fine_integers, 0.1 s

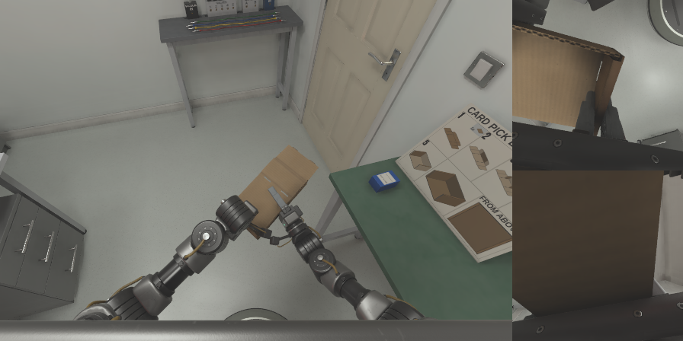R 539 -56 927, 82 54 20, -28 6 96, 74. L 442 42 896, 30 -4 -95, -71 65 -25, 9. Base. Head 0 53. Camera 124 0 1619, 60 0 -80, 0 -100 0
53854,-5551,92666,5993,14514,15969,7354,44242,4232,89601,-11842,26130,-2307,925,0,0,0,-14,9314

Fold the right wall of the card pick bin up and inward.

53750,-5578,92749,6088,14525,16114,6000,44661,4215,88892,-11962,26132,-2126,1625,1,1,0,-9,9312
